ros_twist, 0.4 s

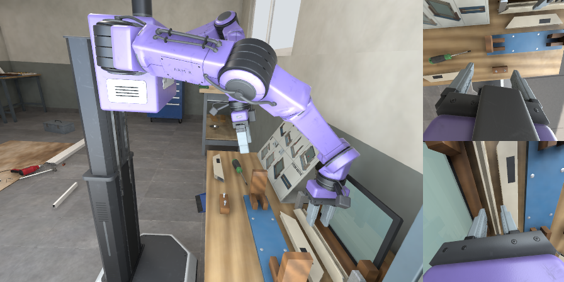R 607 -272 77, 0 0 -100, -100 -2 0, 32. L 405 -97 234, 25 -6 -97, -25 -97 0, 85. Base. Camera 274 -750 496, 2 93 -37, 100 0 5

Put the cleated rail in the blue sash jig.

right_twist: {linear: {x: 0.002, y: -0.036, z: -0.072}, angular: {x: 0.00, y: 0.00, z: 0.00}}
right_gripper: {position: 0.032}
left_twist: {linear: {x: 0.000, y: 0.000, z: 0.000}, angular: {x: 0.00, y: 0.00, z: 0.00}}
left_gripper: {position: 0.085}
cmd_vel: {linear: {x: 0.000, y: 0.000}, angular: {z: 0.000}}
